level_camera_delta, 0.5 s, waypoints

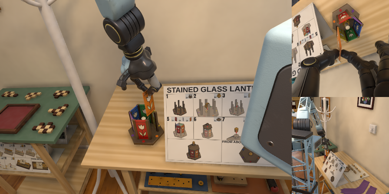R -48 411 597, 10 95 28, -78 -10 61, 0, tips 0 -13 175, 30 95 176, 0 8 177, -30 94 176. Camera 680, -8 60 80, 99 13 0

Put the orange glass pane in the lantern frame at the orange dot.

R500511501500500500500t500509496i500500500m500485493r500500500
